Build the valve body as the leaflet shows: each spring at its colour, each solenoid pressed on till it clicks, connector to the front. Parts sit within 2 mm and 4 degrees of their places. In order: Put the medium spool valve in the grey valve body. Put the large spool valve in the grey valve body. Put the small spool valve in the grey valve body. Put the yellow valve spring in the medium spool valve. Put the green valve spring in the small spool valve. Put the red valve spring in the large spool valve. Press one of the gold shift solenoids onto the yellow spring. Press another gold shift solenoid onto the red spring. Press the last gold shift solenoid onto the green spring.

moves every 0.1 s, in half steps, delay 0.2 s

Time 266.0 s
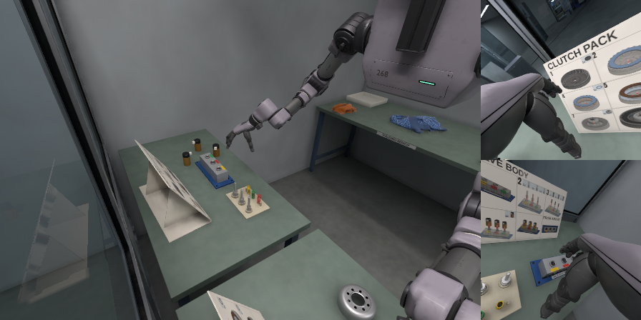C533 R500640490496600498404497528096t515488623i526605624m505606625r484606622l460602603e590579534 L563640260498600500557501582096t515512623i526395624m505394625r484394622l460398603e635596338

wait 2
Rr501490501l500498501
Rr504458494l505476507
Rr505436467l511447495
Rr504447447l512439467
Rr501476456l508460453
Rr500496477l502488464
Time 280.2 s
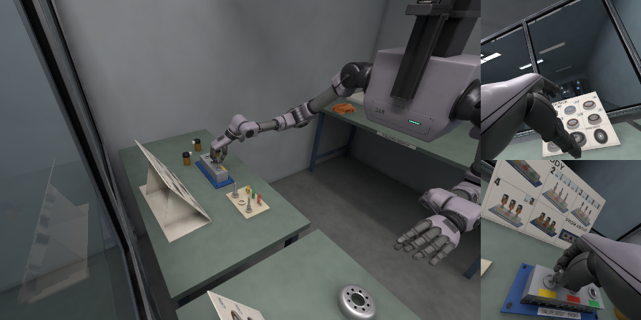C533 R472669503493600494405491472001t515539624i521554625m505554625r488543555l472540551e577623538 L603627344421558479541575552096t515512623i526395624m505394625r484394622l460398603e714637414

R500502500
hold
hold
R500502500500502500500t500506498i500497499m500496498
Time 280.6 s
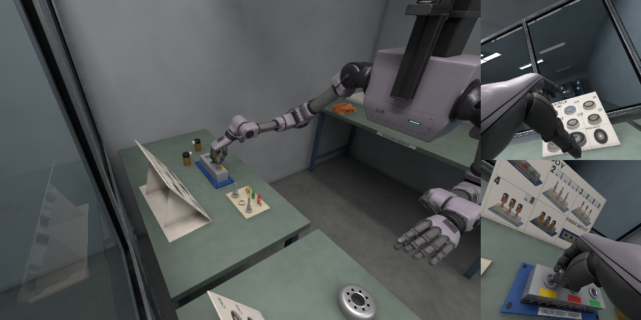C533 R472669503493600494404491472001t514539624i521554625m505554625r488543555l472540551e577623538 L603627344421557479541575552096t515512623i526395624m505394625r484394622l460398603e714637414

R500502500500504500500t501500500i500500501m500499500
Rt500499500i500501500m500501500
hold
Rt499499500i500501499m500501500
R502498498i500502500m500502500
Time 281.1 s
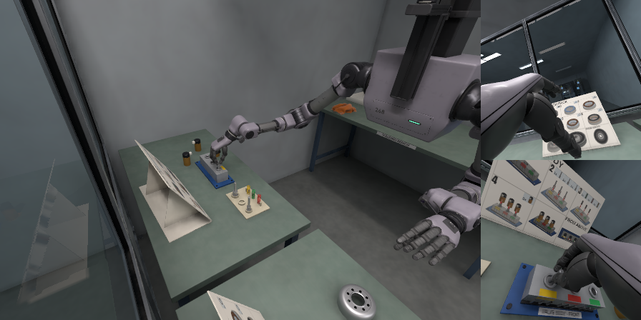C533 R472669503493600494404491473004t515536624i521555626m505555625r488543555l472540551e577624538 L603627344421558479541575552096t515512623i526395624m505394625r484394622l460398603e714637414

R505480493t500495500i501506500m500506500r500500501
R510466481500504500500t500491500i501510500m500511500r500498505l500499504
R526474456500516500500t501489500i501511500m500514499r500497506l501498505
R543494432502528498500t500490500i501511500m500511500r500497507l501498506
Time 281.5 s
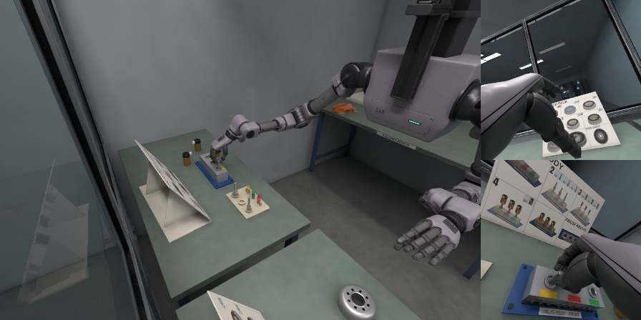C533 R473665502492600494404491474014t514532624i522561625m505561625r488542557l472540552e577623539 L603627345421557479541575552096t515512623i526395624m505394625r484394622l460398603e714637414

R554504417502536498500m500506500r500499506l500499504
R554504417502538498500t500497500l500499503
R553502422500536498500i500501500
R550502424500534498500r500500501
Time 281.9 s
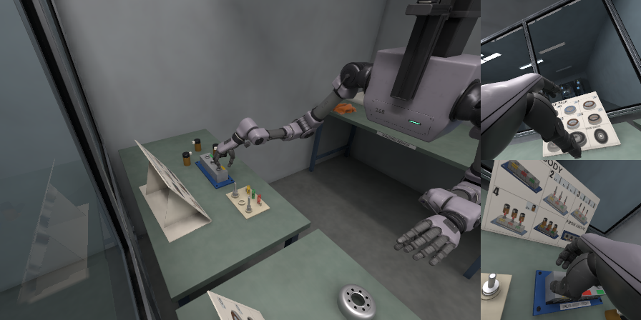C533 R485665484493600497400493501034t515523624i523572625m505572625r489540565l473538558e584635522 L603627344421558479541575552096t515512623i526395624m505394625r484394622l460398603e714637414

R543502432502530498500l500500501
R535504444502524498500
R521510465502516498500
R511516483
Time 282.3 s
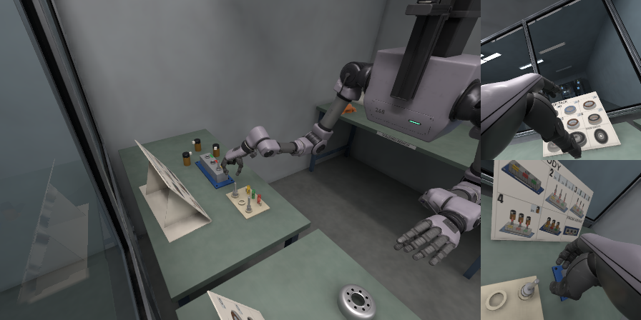C533 R493666471493600498402494521034t515522624i523572625m505572625r489540566l473537559e592642500 L603627344421557479541575551096t515512623i526395624m505394625r484394622l460398603e713637414

R503512493500502500500
R502506498
hold
hold
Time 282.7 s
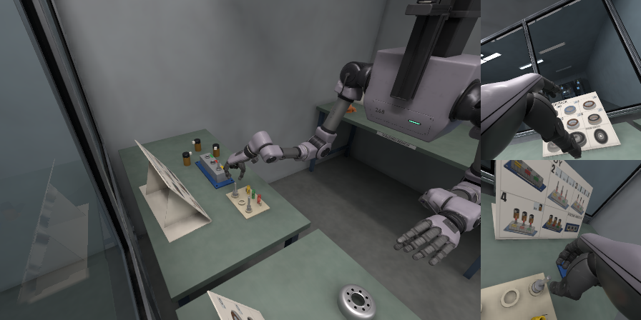C533 R494668470493600498403494523034t515522624i523572625m505572625r489540566l473537560e593643496 L603627344421558479541575552096t515512623i526395624m505394625r484394622l460398603e714637414

R504512497t500502500i500499500m500499500
R507524492t500505500i500495500m500496500
R508532488t500505500
R504532489t500505500i500495500m500496500
R500526492i500496500m500496500
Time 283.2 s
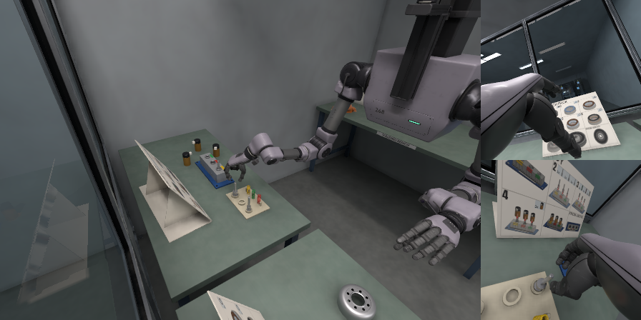C533 R495672468494600498403494523027t515526624i522568625m505569625r489540566l473537560e595643495 L603627344421558479541575552096t515512623i526395624m505394625r484394622l460398603e714637414

R499518494t500501500i500499500m500499500
Rt501506498i500497499m500498499r500501499l500500499
Rt500501500i500499500m500498500r500500501l500501500
R500500500t500503499i500498500r500501500l500500499
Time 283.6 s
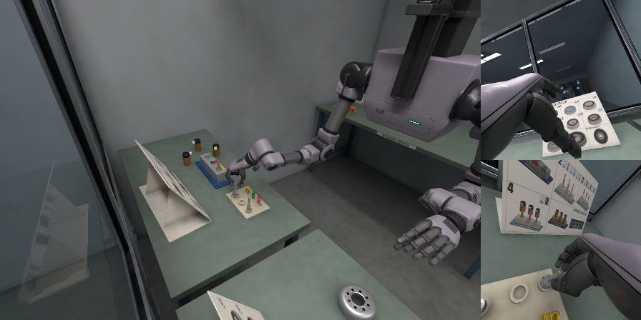C533 R495676467493600498403494523022t515529624i522565625m505566625r489540566l473537560e596643493 L603627344421558479541575552096t515512623i526395624m505394625r484394622l460398603e714637414

Rt500507498i500496499m500497499r500500498l500500498
Rt500499500i500499500m500500501r500500501l500499500
R498500502t500501501i500497500m500497500r500500501l500500501
Ri500498501m500497501
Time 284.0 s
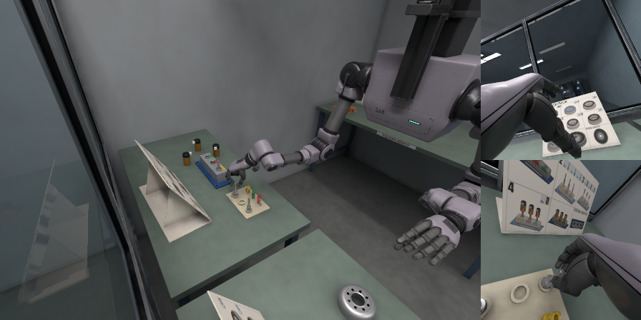C533 R495676467493600498403494523012t515535623i522561624m505563624r489540564l473538558e596643493 L603627344421558479541575552096t515512623i526395624m505394625r484394622l460398603e714637414

Ri500497500m500495500
R498500500t500504500i500496500m500496500
Rt500504500i500495500m500495500
Rt500504500m500495500
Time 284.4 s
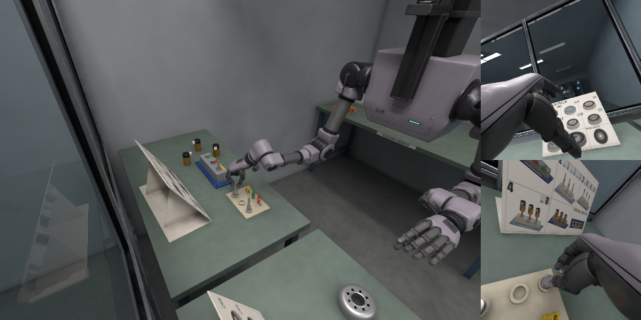C533 R495676467493600498403494523010t515534624i521559625m505559625r489540566l473538559e596643494 L603627344421558479541575552096t515512623i526395624m505394625r484394622l460398603e714637414

Rt500504500i500495500m500495500
Rt500499500i500495500m500495500
Rt500504499i500498499m500498499
Rt501510496i500497498m500497497r500500497l500500498
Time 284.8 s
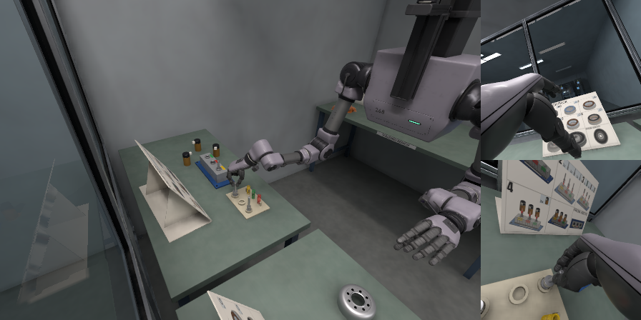C533 R494676467493600498403494523004t515536625i521554626m505555626r489540566l473538559e596643494 L603627344421558479541575552096t515512623i526395624m505394625r484394622l460398603e714637414

Rt502517494i500496497m500496496
Rm500494497r500500497l500500497
R500494500t501513496i499494498r500500497
R500478502t501511496m500493497r500500497l500500498
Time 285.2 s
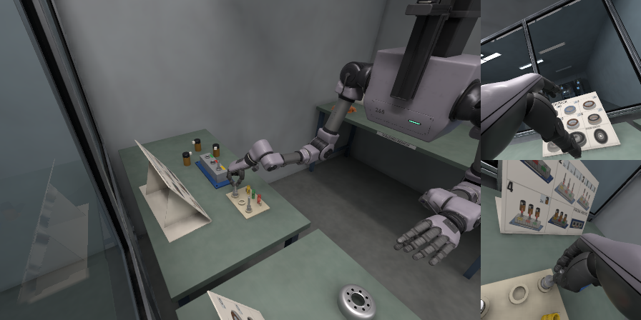C533 R494676467493600498403494523001t516539624i521554625m505555625r489540563l473538557e596643494 L603627344421558479541575552096t515512623i526395624m505394625r484394622l460398603e714637414

R498462509l500500498
R487454537r500500497l500500498
R478454570
R472456594t501512496r500501497l500501498
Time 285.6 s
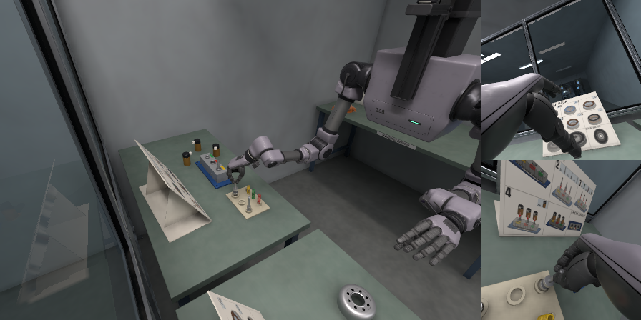C533 R494670470493600498403494523001t516539624i521554625m505555625r489540560l473538555e594643497 L603627344421557479541575551096t515512623i526395624m505394625r484394622l460398603e714637414

R470460600
R466462601
R463464600r500501498l500501498
R459466596
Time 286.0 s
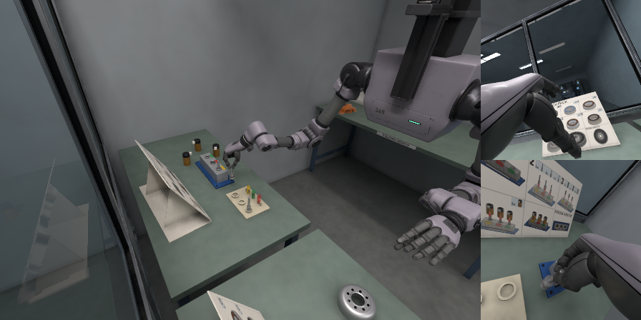C533 R488661491493600498403494523001t516539624i521554625m505555625r488541557l473539553e586636521 L603627345421557479541575551096t515512623i526395624m505394625r484394622l460398603e714637414

R450468594
R435476579
R423486563
R425494544500502502500
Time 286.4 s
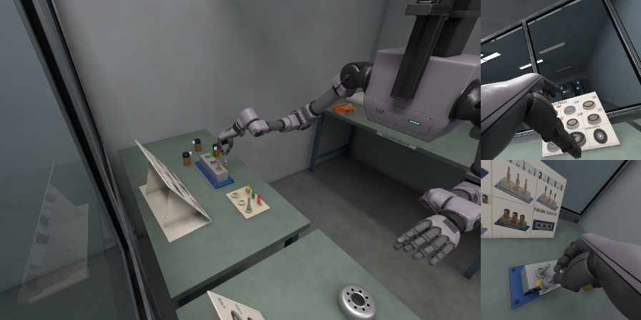C533 R477655510494600498403494523001t516539624i521554625m505555625r488542556l472539551e578623540 L603627345421558479541575552096t515512623i526395624m505394625r484394622l460398603e714637414

R437500531
R459508519
R477514509
R492512502
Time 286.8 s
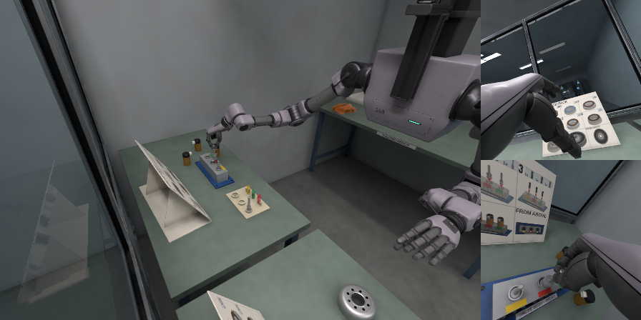C533 R464655518493600498403494523001t516539624i521554625m505555625r488542556l472539551e570620536 L603627344421557479541575552096t515512623i526395624m505394625r484394622l460398603e714637414

hold
hold
hold
hold
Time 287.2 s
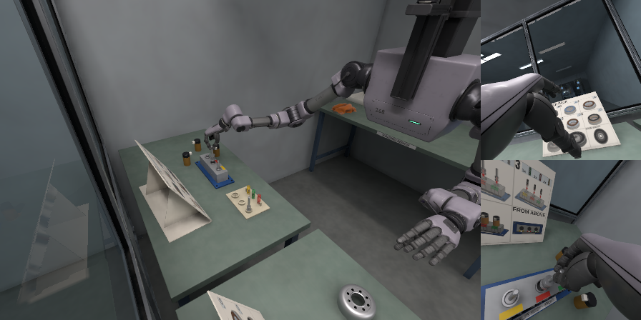C533 R463656519493600498403494523001t516539624i521554625m505555625r488542556l472539551e569620535 L603627344421557479541575552096t515512623i526395624m505394625r484394622l460398603e714637414

R500502498
R500506498502500502500
R501508496
R501510496500498502500
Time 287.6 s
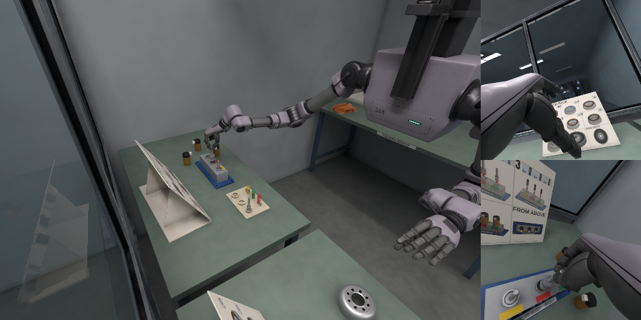C533 R463657518493600499403493523001t516539624i521554625m505555625r488542556l472539551e569621534 L603627344421558479541575552096t515512623i526395624m505394625r484394622l460398603e714637414

R502512498501498504500t500511496r500501500l500501499
R500512500
R500512500
R498510500
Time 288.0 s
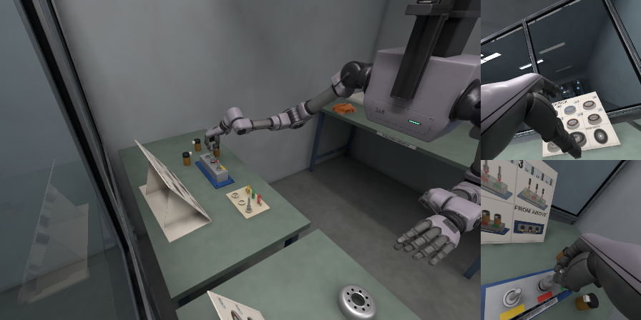C533 R463660518491600500403491522001t515539624i521554625m505555625r488543556l472540550e571622533 L603627344421558479541575552096t515512623i526395624m505394625r484394622l460398603e714637414

R498510502
R500510500
R500510500
R500512500
